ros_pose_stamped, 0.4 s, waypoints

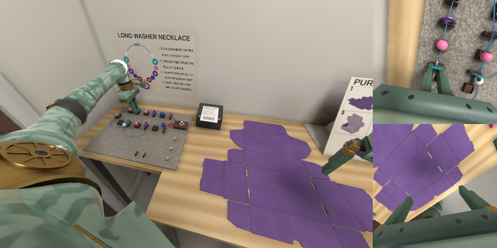R 467 -162 175, 0 0 -100, 0 -100 0, 110. L 446 635 26, 4 -10 -99, -91 -42 0, 13. Base. Head 38 42. Camera 147 52 453, 58 46 -67, 62 -79 0
right_pose: {position: {x: 0.4675, y: -0.1622, z: 0.1755}, orientation: {x: 1.000, y: 0.000, z: -0.001, w: 0.000}}
right_gripper: {position: 0.1100}
left_pose: {position: {x: 0.4460, y: 0.6349, z: 0.0263}, orientation: {x: 0.842, y: -0.536, z: 0.045, w: 0.028}}
left_gripper: {position: 0.0131}
base: {forward: 0.0000, left: 0.0000, turn_left: 0.000}
head: {pan: 0.665, tilt: 0.734}

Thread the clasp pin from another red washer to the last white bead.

right_pose: {position: {x: 0.4675, y: -0.1623, z: 0.1754}, orientation: {x: 1.000, y: 0.000, z: 0.000, w: 0.000}}
left_pose: {position: {x: 0.4457, y: 0.6344, z: 0.0258}, orientation: {x: 0.842, y: -0.536, z: 0.045, w: 0.028}}
left_gripper: {position: 0.0001}
